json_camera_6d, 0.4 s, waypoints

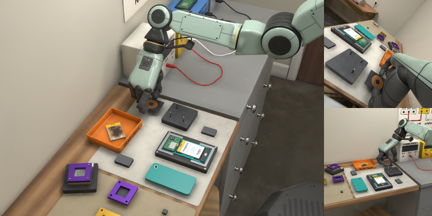R -37 -10 1225, 0 73 68, -43 61 -66, 26, tips 22 26 129, 22 87 130, 8 54 76, -13 52 67. Base. Camera 835, 0 -74 -68
{"arm": {"position": [-0.037, -0.010, 1.225], "rotation": [0.902, 0.294, -0.315, -0.431, 0.612, -0.663], "gripper": 0.026, "thumb": [0.022, 0.026, 0.129], "index": [0.022, 0.087, 0.130], "middle": [0.008, 0.054, 0.076], "ring": [-0.013, 0.052, 0.067]}, "base": [0.000, 0.000, 0.000]}

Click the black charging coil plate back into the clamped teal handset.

{"arm": {"position": [-0.037, -0.013, 1.223], "rotation": [0.902, 0.290, -0.319, -0.431, 0.607, -0.668], "gripper": 0.010, "thumb": [0.023, 0.042, 0.124], "index": [0.025, 0.072, 0.125], "middle": [0.008, 0.053, 0.076], "ring": [-0.013, 0.052, 0.067]}, "base": [0.000, 0.000, 0.000]}
